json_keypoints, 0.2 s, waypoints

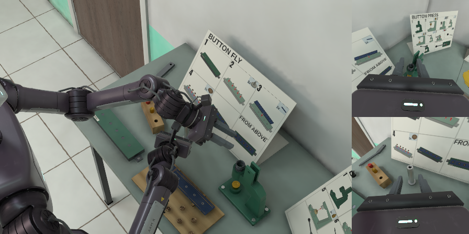R 603 40 102, 65 55 -52, 64 -77 -1, 42. L 653 -149 282, 63 -58 -51, -68 -74 0, 33. Base. Camera 165 -725 1388, 28 52 -80, 88 -47 0
{"right": {"points": [524.7, -26.2, 164.3, 582.7, 63.8, 101.8, 622.9, 16.0, 101.4]}, "left": {"points": [576.6, -79.4, 343.3, 634.8, -168.6, 281.9, 670.7, -129.5, 282.1]}, "base": [0.0, 0.0, 0.000]}

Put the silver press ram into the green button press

{"right": {"points": [530.6, -21.7, 159.5, 588.7, 68.3, 97.0, 628.8, 20.5, 96.6]}, "left": {"points": [576.8, -79.3, 343.2, 634.9, -168.5, 281.8, 670.8, -129.4, 282.0]}}
